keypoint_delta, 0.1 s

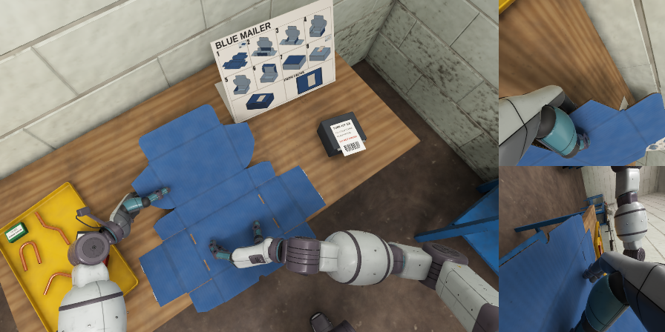R -44 960 103, -38 71 60, -87 -5 -49, 119, tips 19 -16 151, 29 127 154, 6 130 155. L -262 878 231, 88 8 48, 36 -78 -52, 2, tips 23 -46 153, 31 -67 153, 6 -69 154. Base. Camera 978, 0 94 33, 100 0 0

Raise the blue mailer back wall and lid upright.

R499502501501501499501501499t503502501i502504499m500500500 L500501500503493497498505504t500506500i500494500m500494500 B500500500
